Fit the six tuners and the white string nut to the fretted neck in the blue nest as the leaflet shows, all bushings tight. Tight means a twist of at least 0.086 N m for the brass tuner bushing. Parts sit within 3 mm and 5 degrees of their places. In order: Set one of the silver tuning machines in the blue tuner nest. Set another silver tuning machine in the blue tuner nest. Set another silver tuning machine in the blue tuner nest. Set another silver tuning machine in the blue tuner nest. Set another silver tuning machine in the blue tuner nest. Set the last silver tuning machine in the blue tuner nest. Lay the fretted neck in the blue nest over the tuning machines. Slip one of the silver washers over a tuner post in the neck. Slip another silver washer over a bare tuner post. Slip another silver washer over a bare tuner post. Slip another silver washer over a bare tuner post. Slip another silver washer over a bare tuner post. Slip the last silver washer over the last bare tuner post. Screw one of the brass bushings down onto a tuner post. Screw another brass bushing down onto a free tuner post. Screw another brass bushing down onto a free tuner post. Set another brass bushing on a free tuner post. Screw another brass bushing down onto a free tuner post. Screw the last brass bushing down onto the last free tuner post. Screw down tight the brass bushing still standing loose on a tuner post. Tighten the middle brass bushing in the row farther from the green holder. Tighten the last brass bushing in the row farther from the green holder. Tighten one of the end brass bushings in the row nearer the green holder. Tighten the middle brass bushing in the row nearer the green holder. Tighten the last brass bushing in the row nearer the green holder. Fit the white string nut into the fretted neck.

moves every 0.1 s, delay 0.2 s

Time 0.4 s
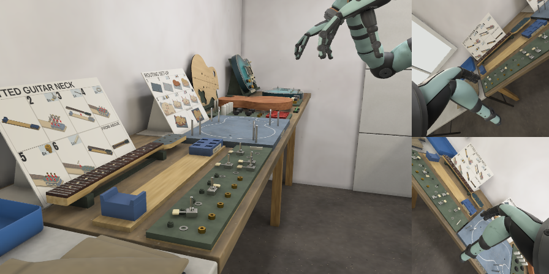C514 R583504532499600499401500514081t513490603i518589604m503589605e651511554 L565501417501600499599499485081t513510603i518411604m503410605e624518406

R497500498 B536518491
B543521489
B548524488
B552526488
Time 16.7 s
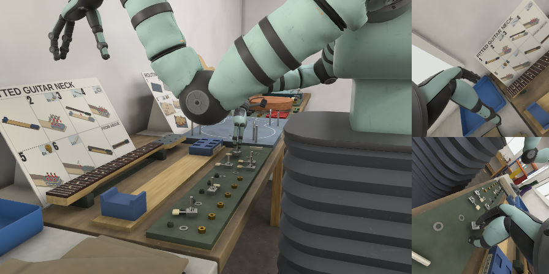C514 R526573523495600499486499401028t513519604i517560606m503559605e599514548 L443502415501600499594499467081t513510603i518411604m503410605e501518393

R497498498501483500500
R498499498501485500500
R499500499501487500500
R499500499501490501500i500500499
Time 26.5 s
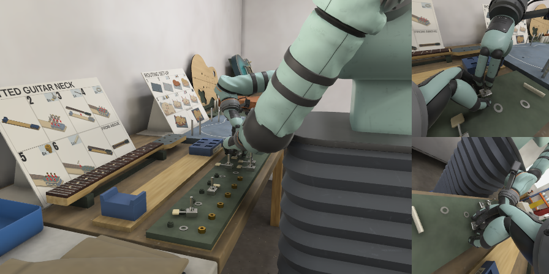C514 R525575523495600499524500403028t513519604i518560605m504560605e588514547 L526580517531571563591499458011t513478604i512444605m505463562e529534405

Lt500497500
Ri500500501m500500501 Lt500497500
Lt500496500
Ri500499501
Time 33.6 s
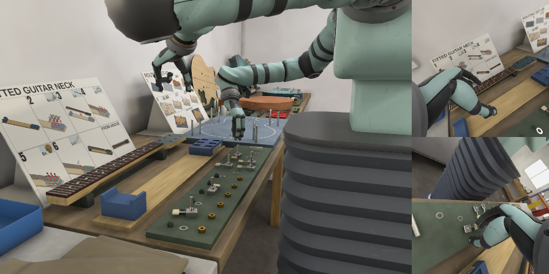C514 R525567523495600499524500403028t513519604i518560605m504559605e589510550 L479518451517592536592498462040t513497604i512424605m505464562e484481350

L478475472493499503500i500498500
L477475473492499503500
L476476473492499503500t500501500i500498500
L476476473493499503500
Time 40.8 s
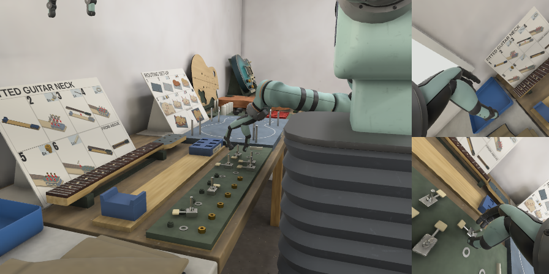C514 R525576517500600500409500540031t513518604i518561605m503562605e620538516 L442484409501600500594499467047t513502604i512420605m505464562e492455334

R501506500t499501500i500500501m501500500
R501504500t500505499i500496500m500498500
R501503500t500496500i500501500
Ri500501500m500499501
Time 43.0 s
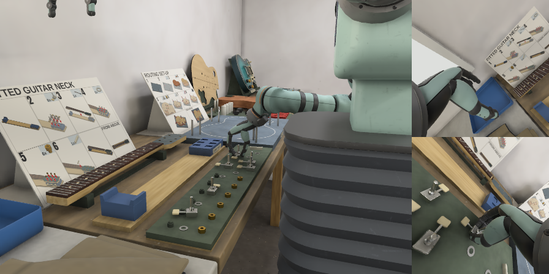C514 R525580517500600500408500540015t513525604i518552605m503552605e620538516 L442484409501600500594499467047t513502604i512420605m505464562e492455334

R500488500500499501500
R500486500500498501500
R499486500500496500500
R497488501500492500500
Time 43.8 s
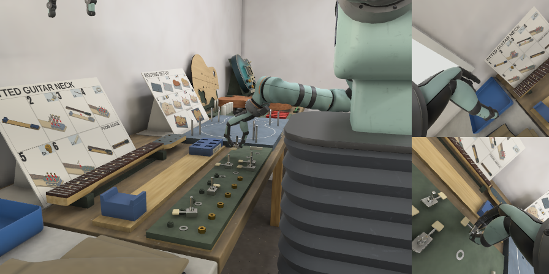C514 R523572518499600500403499525015t513525604i518552605m503552605e618533525 L442484409501600500594499467047t513502604i512420605m505464562e492455334

R493498505499483500500
R493497505500483500500
R493497504500482500500
R493497504500482500500
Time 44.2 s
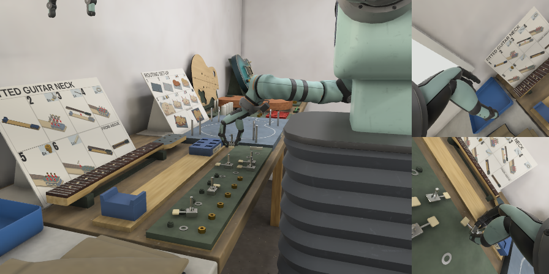C514 R519571520500600500400500498015t513525604i518552605m503552605e614526536 L442484409501600500594499467047t513502604i512420605m505464562e492455334

R493497505500483500500
R493497505499483500500
R492497504499483500500
R492497504500483500500
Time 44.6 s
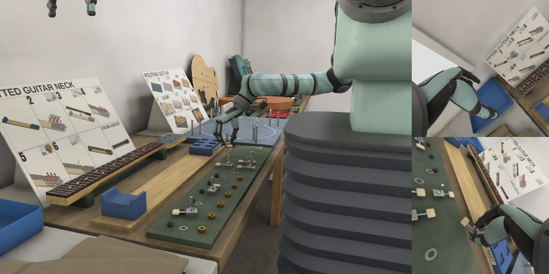C514 R515571522501600500404501471015t513525604i518552605m503552605e608519543 L442484409501600500594499467047t513502604i512420605m505464562e492455334

R493497504500482500500
R493496504500482500500
R493497504500483499500
R493497504500483499500
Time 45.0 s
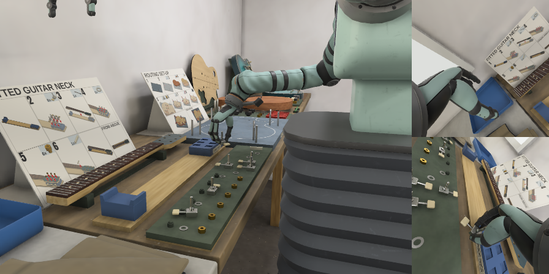C514 R512570524501600500416501446015t513525604i518552605m503552605e601515547 L442484409501600500594499467047t513502604i512420605m505464562e492455334

R492497504499483500500
R492497504499483500500
R493497504500482500500
R493497504500482500500
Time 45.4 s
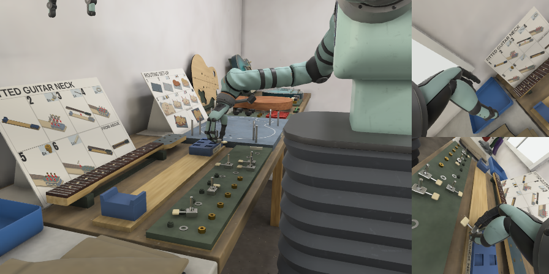C514 R508570526502600499433501426015t513525604i518552605m503552605e592514548 L442484409501600500594499467047t513502604i512420605m505464562e492455334

R492497504500483500500
R493497504500484499500
R494498503500485499500
R495500502500488500500
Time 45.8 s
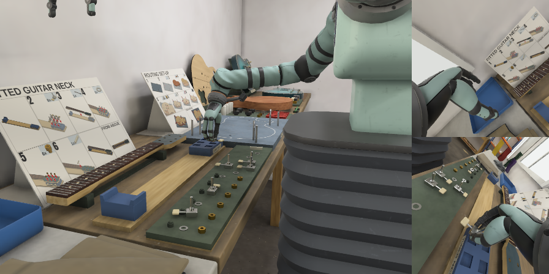C514 R504569528502600499455500410015t513525604i518552605m503552605e582513547 L442484409501600500594499467047t513502604i512420605m505464562e492455334

R497503501501492500500
R498505500501495500500
R500506501
R501505500
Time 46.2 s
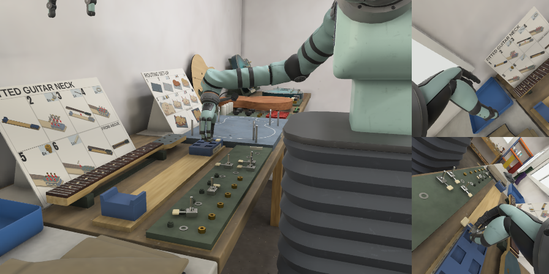C514 R502570529503600500471501404015t513525604i518552605m503552605e576513546 L441484409501600500594499467047t513502604i512420605m505464562e492455334

R501503499
hold
R501499500
hold
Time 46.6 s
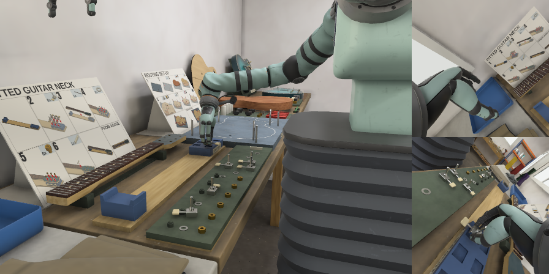C514 R502573529503600500472501404015t513525604i518552605m503552605e576514545 L442484409501600500594499467047t513502604i512420605m505464562e492455334

hold
R501499500t500515495m501495498
R501499500499500500500
R502500500
R502500501499500499500
hold
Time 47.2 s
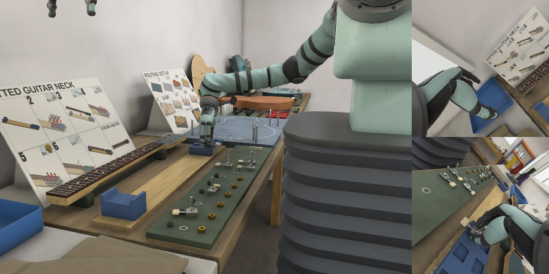C514 R502573529503600499472500404015t513525604i518552605m504552605e576514545 L442484409501600500594499467047t513502604i512420605m505464562e492455334

R501499500
hold
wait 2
R501499500500501500500
R502499500500502500500
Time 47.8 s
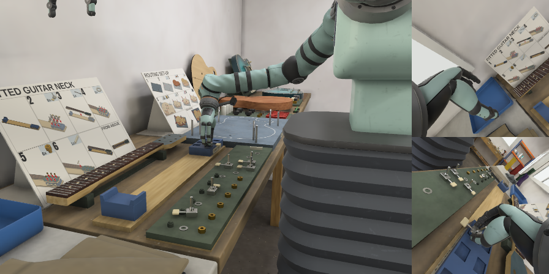C514 R502574530504600498472500404015t512525604i518552605m504552605e575514544 L442484409501600500594499467047t513502604i512420605m505464562e492455334

R502499500500502501500
R501500499500502501500
R501500499
R501500499
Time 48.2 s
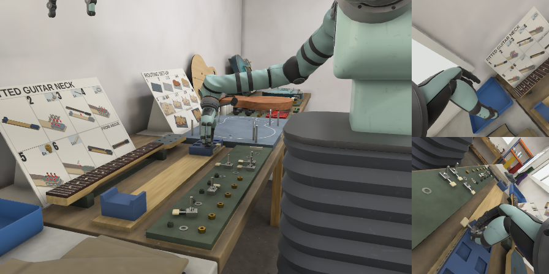C514 R502574530503600498469499405015t512525604i518552605m504552605e576514545 L442484409501600500594499467047t513502604i512420605m505464562e492455334

hold
R501500500
hold
hold
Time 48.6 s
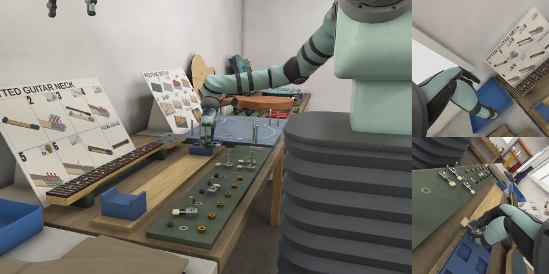C514 R503574530503600498469499405015t512525604i518552605m504552605e576515544 L442484409501600500594499467047t513502604i512420605m505464562e492455334

Rt502515496
hold
R501500500500501500500
hold
R501500499
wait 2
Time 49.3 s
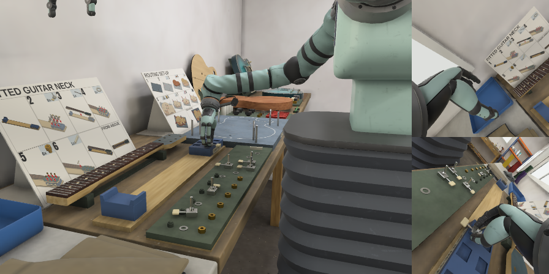C514 R502574529503600498468500405015t512525604i518552605m504552605e577515544 L442484409501600500594499467047t513502604i512420605m505464562e492455334

hold
hold
Rt501508498i500495499m500497499
Rt501500500i500499500m500499500
Rt500499500i500501500m500501500
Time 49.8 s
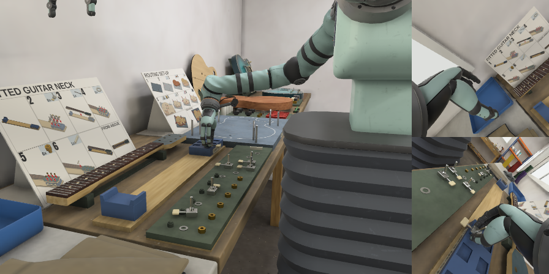C514 R502575529503600498468499405015t513525604i518552605m504552605e577515544 L442484409501600500594499467047t513502604i512420605m505464562e492455334

Rt500498500i500502500m500502500
Ri500502500m500503500
Rt500498500i500503500m500503500
Rt500497500m500503500
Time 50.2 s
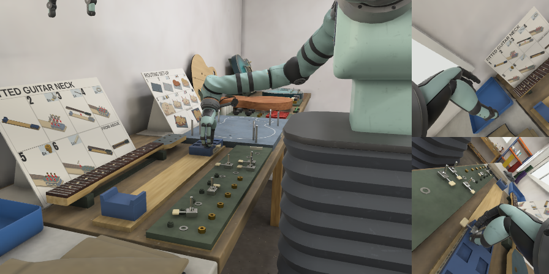C514 R502575529503600498468499405019t513522605i518554605m504554605e577515544 L442484409501600500594499467047t513502604i512420605m505464562e492455334

hold
hold
hold
hold
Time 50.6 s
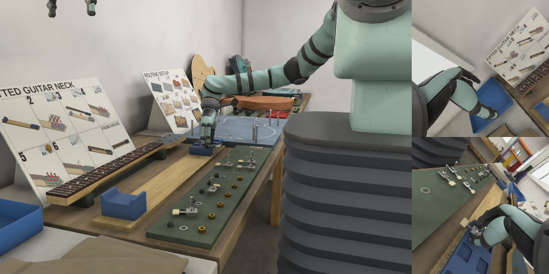C514 R502575529503600498468499405025t513519604i518557605m504557605e577515544 L442484409501600500594499467047t513502604i512420605m505464562e492455334

hold
R501496500
R501493500i500501500m500501500
R501489499i500502500m500502500
R501485499i500502500
R501481498i500502500
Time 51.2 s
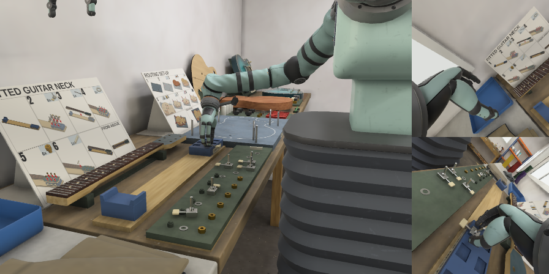C514 R503572529503600498468500405026t513519605i518557605m504558605e577514545 L442484409501600500594499467047t513502604i512420605m505464562e492455334

R502480495i500502500m500501500
R505484489m500501500
R508488481t500499500m500502500
R511493471500500501500i500501500m500501500
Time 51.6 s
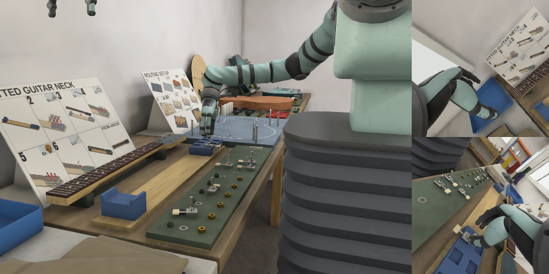C514 R503565527503600499468500405028t513519605i518560605m504559605e579511548 L442484409501600500594499467047t513502604i512420605m505464562e492455334

R513497464t500498500i500501500m500501500
R515500461m500501500
R516501459499500501500t500498500i500502500
R515501459500500501500m500501500e509513493
